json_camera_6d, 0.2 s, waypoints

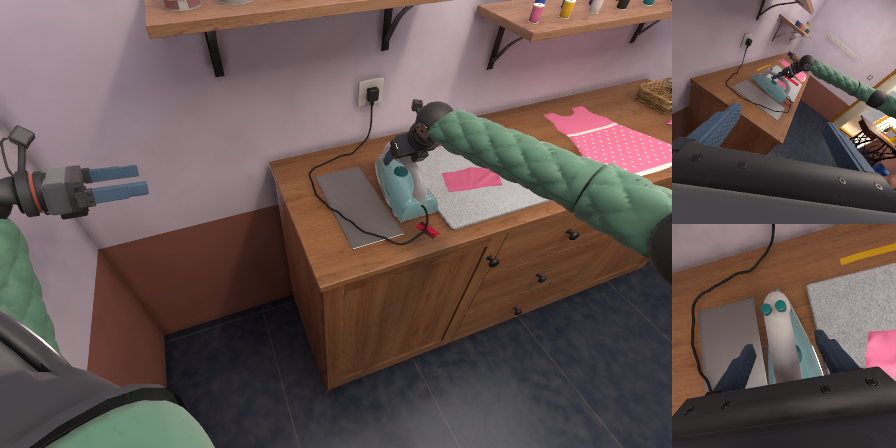R 181 -186 1006, -19 20 96, 94 -26 24, 79. L -345 -76 620, 83 -22 51, 55 34 -76, 110. Camera 731, 0 -68 -73
{"right": {"position": [0.181, -0.186, 1.006], "rotation": [-0.295, -0.946, 0.137, 0.936, -0.258, 0.239], "gripper": 0.079}, "left": {"position": [-0.345, -0.076, 0.620], "rotation": [0.007, -0.916, -0.400, 0.550, 0.338, -0.764], "gripper": 0.110}}

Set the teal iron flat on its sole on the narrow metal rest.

{"right": {"position": [0.181, -0.185, 1.006], "rotation": [-0.295, -0.946, 0.132, 0.936, -0.258, 0.240], "gripper": 0.014}, "left": {"position": [-0.345, -0.076, 0.619], "rotation": [0.007, -0.916, -0.402, 0.551, 0.339, -0.763], "gripper": 0.110}}
